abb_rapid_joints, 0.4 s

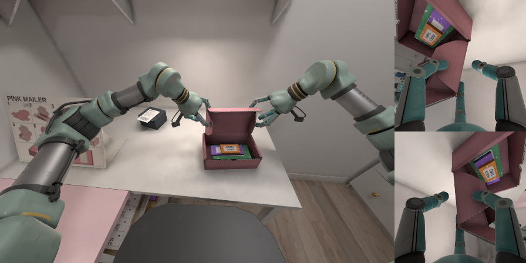R joints 81 49 -59 89 -113 99 72, 586 -231 184, 26 50 -83, -50 80 33, 54, tips 0 -34 147, 31 18 147, -31 17 147. L joints 85 27 -69 100 -127 87 127, 573 -3 183, 34 -50 -80, 25 87 -43, 53, tips 0 34 147, 30 -18 147, -30 -17 146. Torso joints 255. Base. Camera 110 3 518, 74 3 -67, 5 -100 0
T_ROB_R: MoveAbsJ [81.0,49.4,-59.4,89.0,-112.7,98.8,71.6], vmax, fine, tool0;
T_ROB_R: g_MoveTo 53.9;
T_ROB_R: Set_thumb [0.0,-33.8,146.7];
T_ROB_R: Set_index [30.9,17.9,147.0];
T_ROB_R: Set_middle [-31.1,16.7,146.8];
T_ROB_L: MoveAbsJ [85.2,26.8,-69.0,100.3,-127.5,87.4,127.2], vmax, fine, tool0;
T_ROB_L: g_MoveTo 53.3;
T_ROB_L: Set_thumb [0.0,34.1,146.5];
T_ROB_L: Set_index [30.2,-18.4,146.5];
T_ROB_L: Set_middle [-29.9,-17.1,146.4];
Set_torso [255.3];
Set_base [0.0,0.0,0.0];

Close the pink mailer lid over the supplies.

T_ROB_R: MoveAbsJ [74.4,55.0,-55.5,102.1,-115.0,90.9,80.2], vmax, fine, tool0;
T_ROB_R: g_MoveTo 51.5;
T_ROB_R: Set_thumb [0.0,-33.9,147.0];
T_ROB_R: Set_index [29.6,19.4,147.0];
T_ROB_R: Set_middle [-27.0,18.7,146.8];
T_ROB_L: MoveAbsJ [86.4,27.3,-73.9,109.6,-135.1,87.6,127.2], vmax, fine, tool0;
T_ROB_L: g_MoveTo 52.0;
T_ROB_L: Set_thumb [0.0,33.6,146.6];
T_ROB_L: Set_index [28.8,-18.2,147.1];
T_ROB_L: Set_middle [-29.8,-16.9,146.4];
